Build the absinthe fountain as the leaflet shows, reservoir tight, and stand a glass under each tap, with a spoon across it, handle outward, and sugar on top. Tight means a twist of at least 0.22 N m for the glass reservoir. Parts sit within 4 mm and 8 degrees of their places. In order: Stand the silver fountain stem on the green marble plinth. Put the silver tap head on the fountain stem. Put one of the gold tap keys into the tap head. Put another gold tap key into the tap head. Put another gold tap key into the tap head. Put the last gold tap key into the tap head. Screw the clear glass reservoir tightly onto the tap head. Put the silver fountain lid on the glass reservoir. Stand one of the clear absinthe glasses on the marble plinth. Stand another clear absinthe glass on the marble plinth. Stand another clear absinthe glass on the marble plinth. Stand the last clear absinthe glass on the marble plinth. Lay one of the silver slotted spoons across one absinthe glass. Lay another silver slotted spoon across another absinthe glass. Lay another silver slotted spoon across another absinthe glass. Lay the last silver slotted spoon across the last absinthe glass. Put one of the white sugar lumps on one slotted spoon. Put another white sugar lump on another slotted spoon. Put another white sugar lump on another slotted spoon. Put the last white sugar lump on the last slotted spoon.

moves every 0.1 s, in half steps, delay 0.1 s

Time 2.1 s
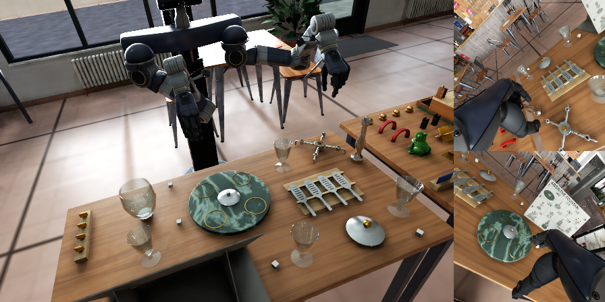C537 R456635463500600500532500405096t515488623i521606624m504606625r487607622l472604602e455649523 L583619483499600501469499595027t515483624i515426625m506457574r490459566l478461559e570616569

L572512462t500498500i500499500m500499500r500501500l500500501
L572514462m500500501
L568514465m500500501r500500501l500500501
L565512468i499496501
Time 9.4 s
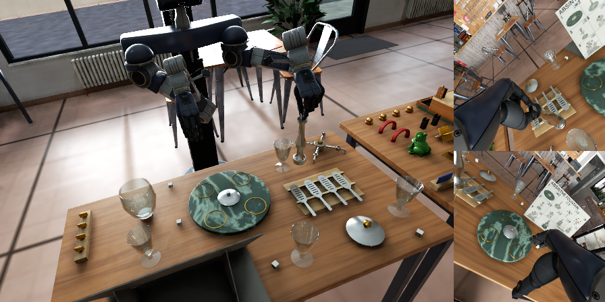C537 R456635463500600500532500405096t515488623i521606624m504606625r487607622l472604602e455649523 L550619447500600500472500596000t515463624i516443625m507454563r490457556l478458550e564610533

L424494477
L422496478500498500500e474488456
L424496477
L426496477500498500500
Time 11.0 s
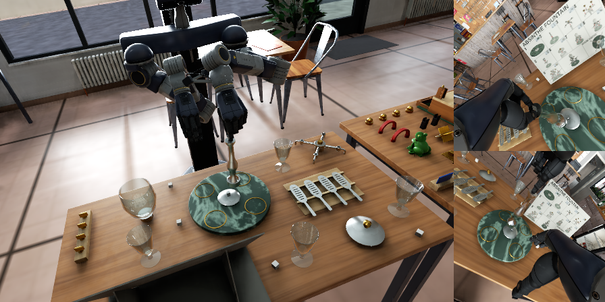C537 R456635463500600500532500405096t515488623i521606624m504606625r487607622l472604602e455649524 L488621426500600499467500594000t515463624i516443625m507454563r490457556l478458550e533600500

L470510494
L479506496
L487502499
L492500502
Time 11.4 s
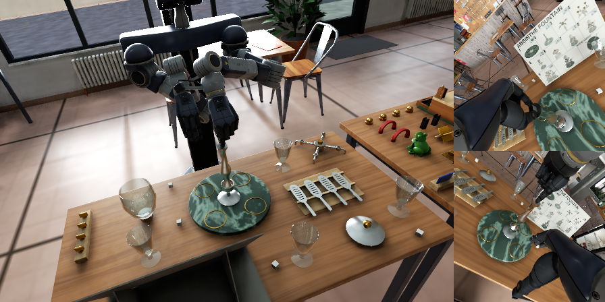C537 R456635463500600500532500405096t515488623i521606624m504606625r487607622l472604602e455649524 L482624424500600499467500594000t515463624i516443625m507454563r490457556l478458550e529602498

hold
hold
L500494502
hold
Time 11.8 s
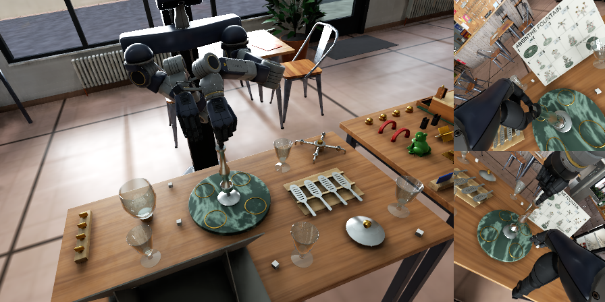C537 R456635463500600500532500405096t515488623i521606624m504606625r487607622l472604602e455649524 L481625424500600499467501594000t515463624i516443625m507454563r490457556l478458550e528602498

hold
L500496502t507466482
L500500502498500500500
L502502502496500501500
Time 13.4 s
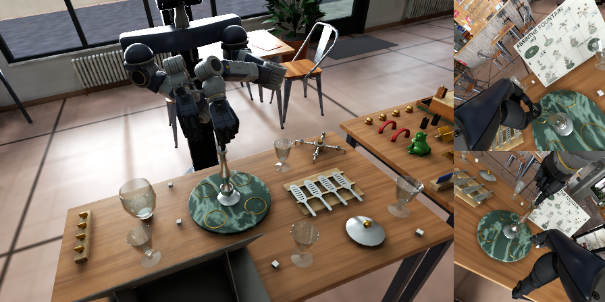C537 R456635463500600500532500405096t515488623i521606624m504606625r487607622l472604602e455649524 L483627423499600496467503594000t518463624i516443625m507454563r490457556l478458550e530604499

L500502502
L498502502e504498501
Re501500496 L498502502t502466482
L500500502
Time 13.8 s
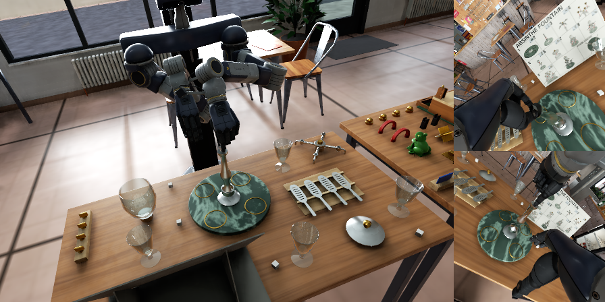C537 R456635463500600500532500405096t515488623i521606624m504606625r487607622l472604602e456649523 L483628423499600496467503594000t518463624i516443625m507454563r490457556l478458550e530605499

L498500502
L497504503
hold
hold
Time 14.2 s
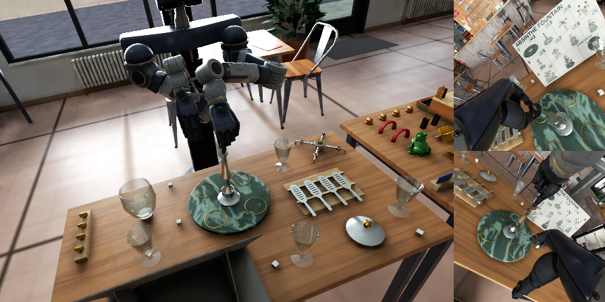C537 R456635463500600500532500405096t515488623i521606624m504606625r487607622l472604602e455649523 L483629423499600496467503594000t517463624i516443625m507454563r490457556l478458550e531604499

hold
hold
L499498504
L499502504
L498502502
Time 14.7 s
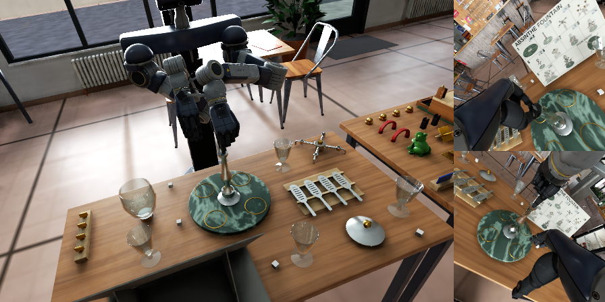C537 R456635463500600500532500405096t515488623i521606624m504606625r487607622l472604602e455649523 L483630423499600496467503594000t517463624i516443625m507454563r490457556l478458550e531605499

L497502503
L497502503
L497502503
L498502502t502467483i507536479
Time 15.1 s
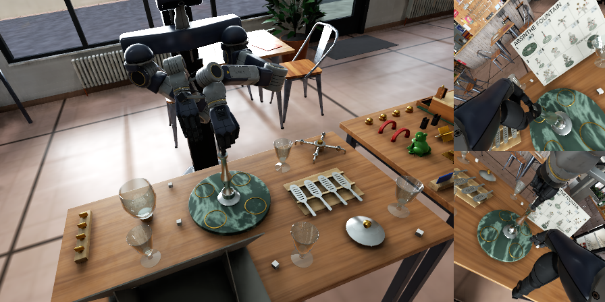C537 R456635463500600500532500405096t515488623i521606624m504606625r487607622l472604602e455649523 L482632423499600496467503594000t517463624i516443625m507454563r490457556l478458550e531606499

L498502502
L498502502
L497502503
L497504503500500502500
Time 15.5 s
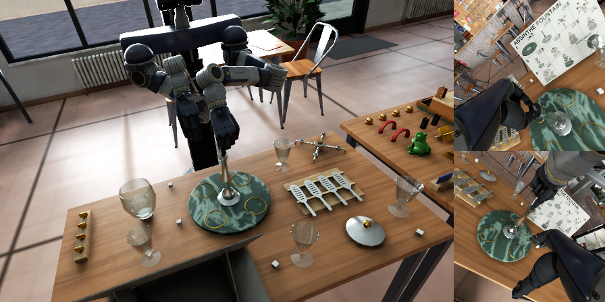C537 R456635463500600500532500405096t515488623i521606624m504606625r487607622l472604602e455649523 L482632423499600496467503594000t516463624i516443626m507454563r490457556l478458550e531606499

hold
hold
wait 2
L498500502
L498496502
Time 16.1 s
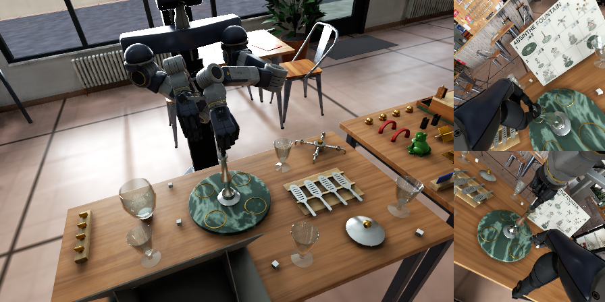C537 R456635463500600500532500405096t515488623i521606624m504606625r487607622l472604602e455649523 L482632423498600496467503594000t516463624i516443626m507454563r490457556l478458550e531607499

L498494500
L498490500
hold
R498498502
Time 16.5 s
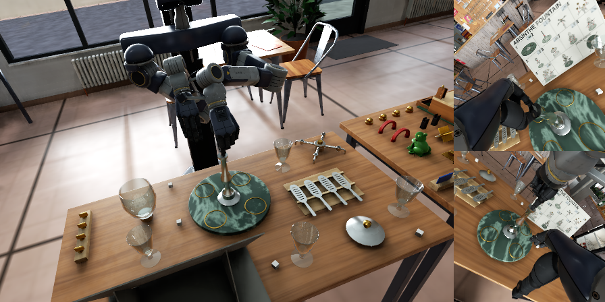C537 R456635463500600500532500405096t515488623i521606624m504606625r487607622l472604602e455649523 L482632423498600497467503594000t515463624i516443626m507454563r490457556l478458550e531606499

hold
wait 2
L498498502
L499500504
L499504504
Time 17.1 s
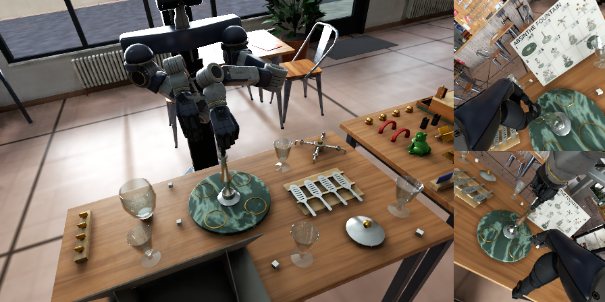C537 R456635463500600500532500405096t515488623i521606624m504606625r487607622l472604602e455649523 L482632423498600496467503594000t515463624i516443626m507454563r490457556l478458550e531606499

L498504502
L498508502
L498510502
L498512502
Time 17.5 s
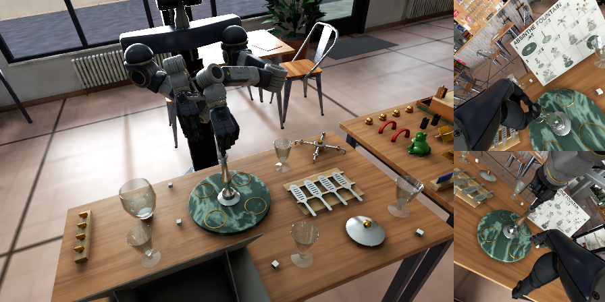C537 R456635463500600500532500405096t515488623i521606624m504606625r487607622l472604602e455649523 L482633423498600496467503594000t515463624i516443626m507454563r490457556l478458550e531607499

L498514502
hold
L498514500
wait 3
Lt502482493i503520492
L498508500t500499500i500501500
L498502500t500501500i500498500
L498498500t500502500i500497500
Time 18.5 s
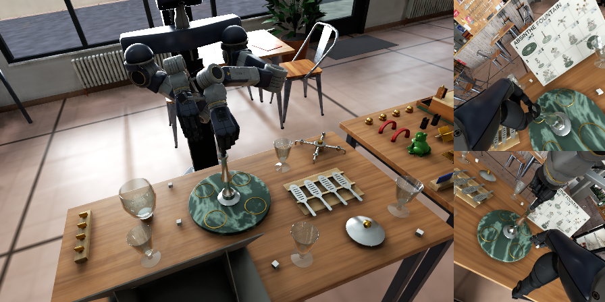C537 R456635463500600500532500405096t515488623i521606624m504606625r487607622l472604602e455649523 L482633423498600496467503594000t515464624i516443626m507454563r490457556l478458550e531607499

L498498502t500503499i500497499
Lt500507500i499493500m500500502r500501502l500501501
Lt501516500i499485500m500502506r501504504l501502505
Lt501514500m500501504r500501505l500501504
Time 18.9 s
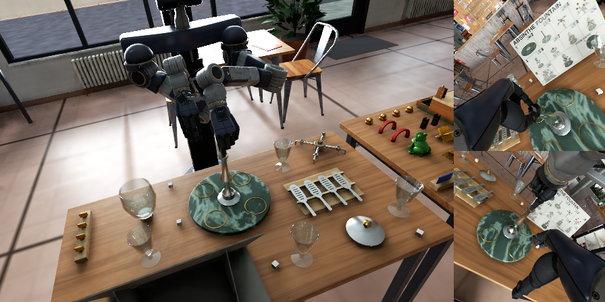C537 R456635463500600500532500405096t515488623i521606624m504606625r487607622l472604602e455649523 L482632423498600496467503594007t514468624i516439625m507454563r490457556l478458551e531607499

Lt501508501i500492500m500501507r500501503l501502506
Lm500500506r500499505
Ll501501504
L500500502m500500503
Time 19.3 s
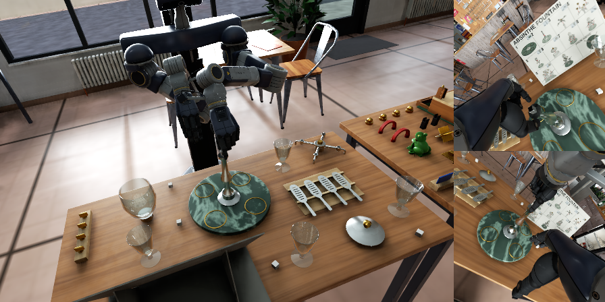C537 R456635463500600500532500405096t515488623i521606624m504606625r487607622l472604602e455649523 L482632423498600496467503594025t515481625i515426626m507456571r490459561l479461557e531607499

Lr500500502
Ll500500501
hold
Lr500501501
L498494502t500507500i500493500
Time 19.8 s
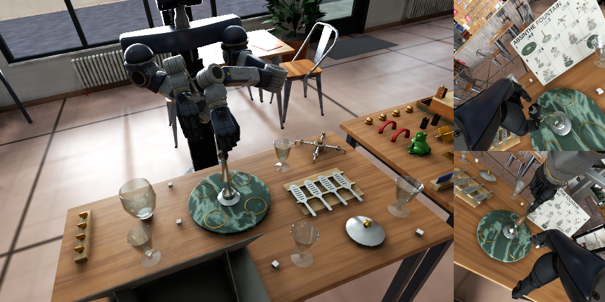C537 R456635463500600500532500405096t515488623i521606624m504606625r487607622l472604602e455649523 L483633423498600496467503594025t515481625i515426626m507456574r490459565l479461560e531607499

L500486502t500516500i500484500
L503472503
L506460507t500510499
L517456513
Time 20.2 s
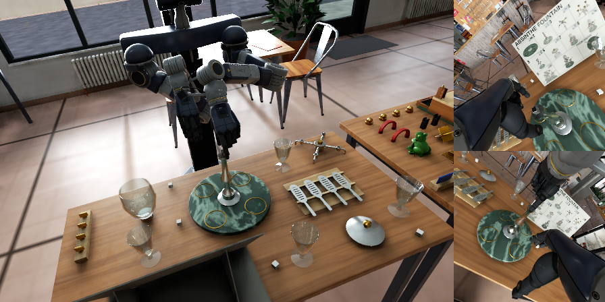C537 R456635463500600500532500405096t515488623i521606624m504606625r487607622l472604602e455649523 L483629423498600496467503594046t515495625i515411626m507456574r490460566l479461560e531606499

L533464522
L550478532e542492524
L560490542502500498500
L565500547
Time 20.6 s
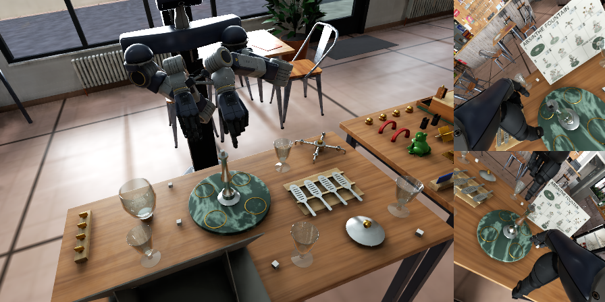C537 R456635463500600500532500405096t515488623i521606624m504606625r487607622l472604602e455649523 L492622428498600496467503594048t515496624i515410626m507456574r490460566l479461560e536603502

L568508549
L570510549e556518551
L570510550502500500500
L568508551
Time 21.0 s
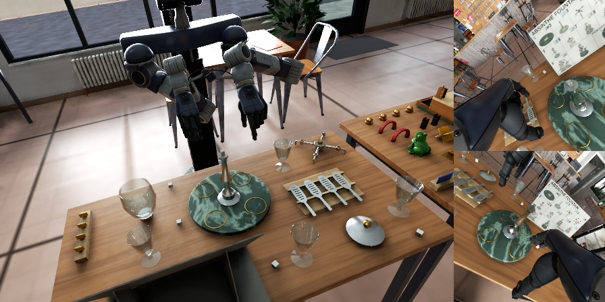C537 R456635463500600500532500405096t515488623i521606624m504606625r487607622l472604602e455649523 L507624439499600497467503594048t515496624i515410626m507456574r490460566l479461560e549607513

L568508551504500499500
L568508549e540518561
L568510551
L568510551
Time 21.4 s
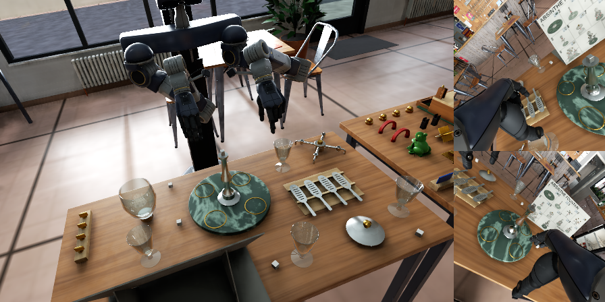C537 R456635463500600500532500405096t515488623i521606624m504606625r487607622l472604602e455649524 L523626450499600498467501594048t515496624i515410626m507456574r490460566l479461560e559612526

L566512551502500500500
L566514549e524520566
L563518548
L561524546
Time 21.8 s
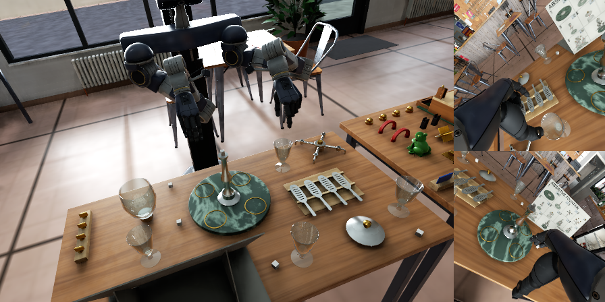C537 R456635463500600500532500405096t515488623i521606624m504606625r487607622l472604602e455649524 L538629460499600499467501594048t515496624i515410626m507456574r490460566l479461560e566617541

L561532546502500498500
L561540548e503536571
L559544549
L559544547
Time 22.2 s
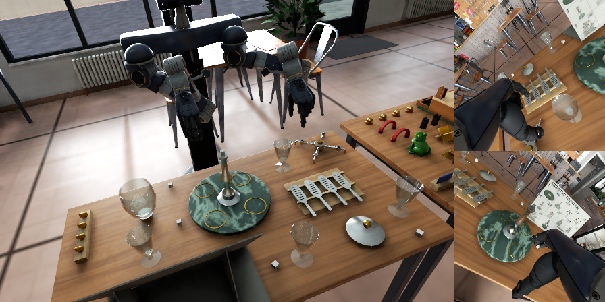C537 R456635463500600500532500405096t515488623i521606624m504606625r487607622l472604602e455649523 L550636469500600500467500594048t515496624i515410626m507456574r490460566l479461560e567625556

L560544542
L560544540e484534561
L558546543
L556546543
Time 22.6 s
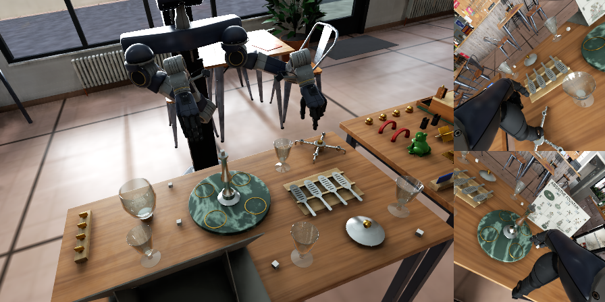C537 R456635463500600500532500405096t515488623i521606624m504606625r487607622l472604602e455649523 L565647480500600500467500594048t515496624i515410626m507456574r490460566l479461560e565634571

L554546542
L549550537
L539558530e473528534
L529564522
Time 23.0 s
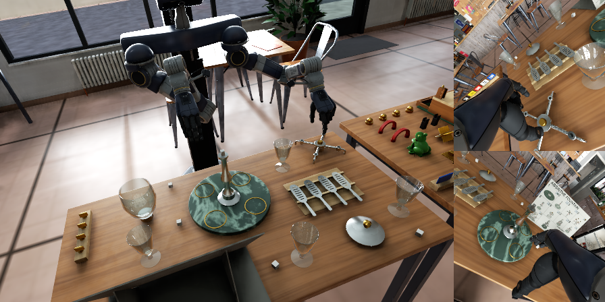C537 R456635463500600500532500405096t515488623i521606624m504606625r487607622l472604602e455649523 L577659488500600500467500594048t515496624i515410626m507456574r490460566l479461560e559641581

L518568517
L508568510
L503562505
L501552504e481522506
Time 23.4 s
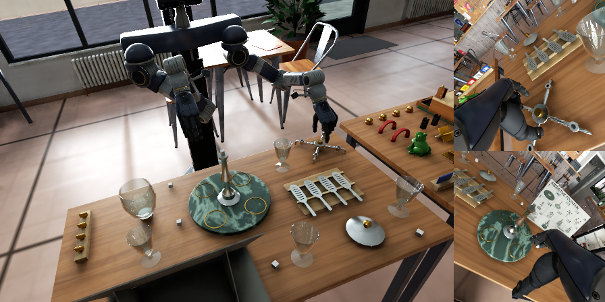C537 R456635463500600500532500405096t515488623i521606624m504606625r487607622l472604602e455649523 L581674491500600500467500594048t515496624i515410626m507456574r490460566l479461560e552649585

L498544500
L498532500
L498520500
L498510500
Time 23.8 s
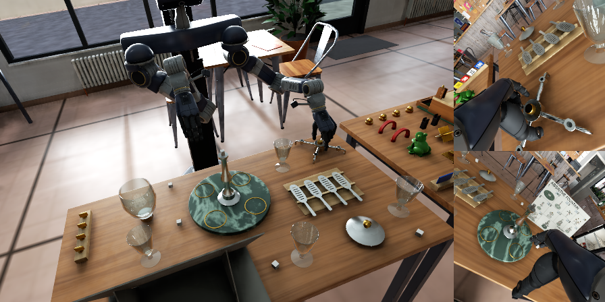C537 R456635463500600500532500405096t515488623i521606624m504606625r487607622l472604602e455649523 L581683491500600500467500594048t515496624i515410626m507456574r490460566l479461560e549653586

hold
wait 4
L498496500
hold
hold
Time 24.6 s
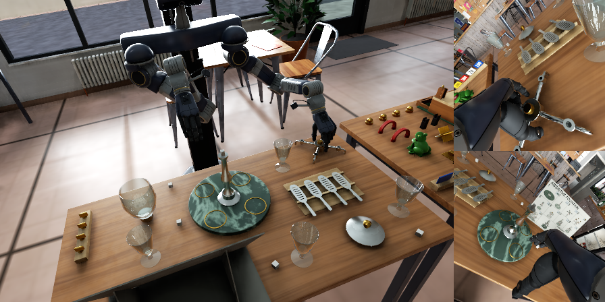C537 R456635463500600500532500405096t515488623i521606624m504606625r487607622l472604602e455649523 L581684491500600500467500594048t515496624i515410626m507456574r490460566l479461560e548654586

hold
Lt500494500i500504500
L496498501
Lt500494500i500504500
Lt500495500i500504500
L498498502t500495500i500504500
